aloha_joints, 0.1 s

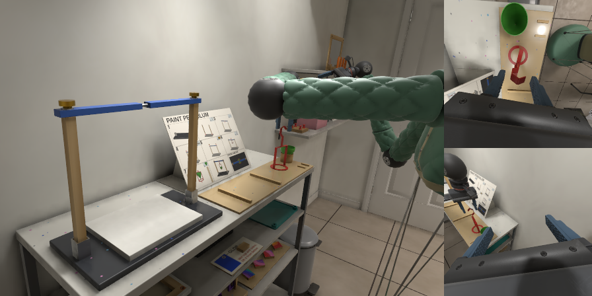R joints 9 41 41 133 -100 85 -30, 573 -518 407, 84 43 -34, 54 -76 36, 110. L joints 85 15 -85 102 -94 94 -24, 675 -154 203, 0 0 -100, -93 36 0, 53. Torso joints 737. Base. Camera 379 1115 465, 41 -87 -28, -90 -44 6
[1.483, 0.260, -1.491, 1.781, -1.649, 1.643, -0.425, 0.48, 0.152, 0.708, 0.711, 2.322, -1.746, 1.485, -0.522, 1.00, 0.737, 0.000, 0.000, 0.000]

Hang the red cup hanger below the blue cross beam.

[1.483, 0.261, -1.490, 1.783, -1.654, 1.639, -0.425, 0.22, 0.152, 0.708, 0.711, 2.321, -1.746, 1.485, -0.522, 1.00, 0.737, 0.000, 0.000, 0.000]
